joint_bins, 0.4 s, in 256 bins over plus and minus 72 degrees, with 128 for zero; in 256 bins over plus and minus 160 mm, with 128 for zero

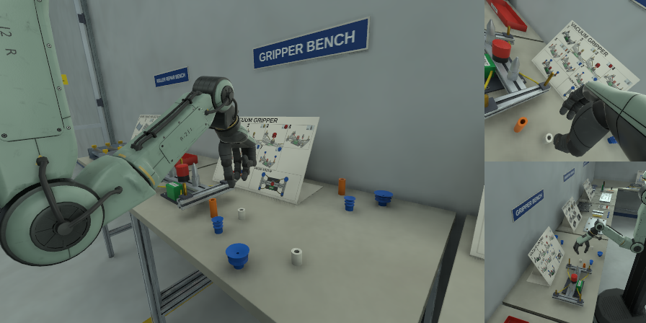R joints 21 -9 129 10 -85 -13, 474 -96 975, 0 1 -100, 100 -10 0, 41, tips 19 25 148, 31 86 150, 8 86 149, -13 48 80. Torso joints 756. Base. Camera -126 -319 1193, 92 31 -26, 30 -95 -7

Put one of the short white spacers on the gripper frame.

137 126 112 143 140 101 92 128 128 128 128 128 128 128 128 128 128 128 128 128 128 128 128
